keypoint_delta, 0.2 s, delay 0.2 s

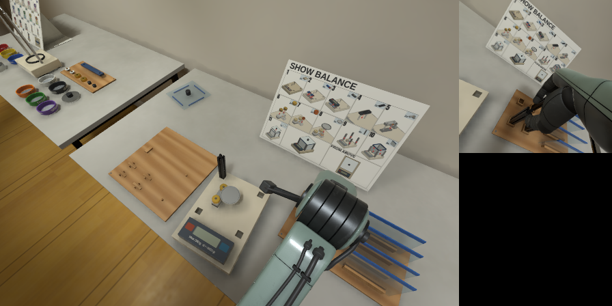R 187 506 218, 0 100 0, 64 0 77, 18, tips 20 30 149, 20 82 150, 8 52 89, -13 49 80. Base. Camera 661, -2 79 61, 100 3 0

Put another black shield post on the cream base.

R501512501503499503497499496t500500500i501499500m500499499r500500500 B500500500
